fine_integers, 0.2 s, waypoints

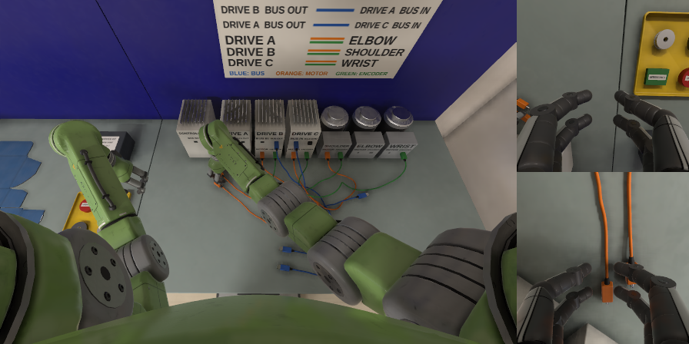R 503 134 862, 1 2 -100, -72 69 1, 28, tips 18 -22 147, 18 22 146, -18 22 147, -18 -22 147. L 394 399 994, 2 0 -100, 0 100 0, 28, tips 19 22 147, 18 -22 147, -18 -22 147, -18 23 147. Base. Head 0 62. Camera 98 2 1646, 47 0 -88, 0 -100 0
50336,13396,86224,-12206,28746,219,2781,1813,-2172,14707,1842,2210,14643,-1842,2241,14652,-1842,-2247,14656,39380,39902,99371,43,31232,29,2832,1867,2226,14688,1842,-2206,14665,-1842,-2248,14672,-1842,2266,14660,0,0,0,21,10801

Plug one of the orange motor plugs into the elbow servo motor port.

50344,13401,85631,-12211,28759,210,2808,1831,-2245,14722,1842,2199,14690,-1842,2296,14634,-1842,-2289,14635,39373,39899,99377,43,31230,31,2869,1867,2215,14685,1842,-2137,14681,-1842,-2294,14678,-1842,2313,14668,-1,-15,-1,25,10794
